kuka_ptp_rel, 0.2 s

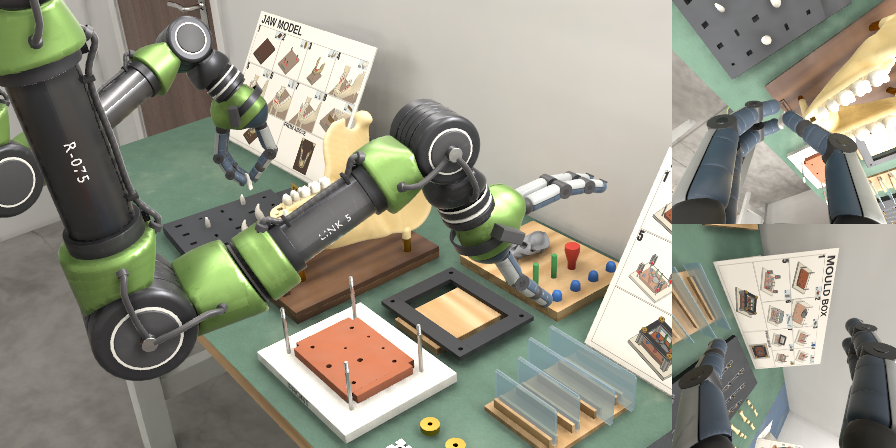R joints 12 -2 115 -3 -91 -5, 586 -334 261, 86 -18 -48, 49 -1 87, 126, tips 0 -75 146, 12 74 147, -12 74 147. L joints 11 -4 114 30 -83 132, 473 240 187, 0 1 -100, 76 -64 -1, 1, tips 0 7 143, 12 -13 146, -12 -10 145. Torso joints 827. Base. Camera -93 -938 809, 45 74 -49, 82 -57 -10

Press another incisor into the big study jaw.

L: PTP_REL {A1 -5.57, A2 0.08, A3 0.46, A4 -2.45, A5 2.03, A6 4.43}
L: GRIP(0.6)
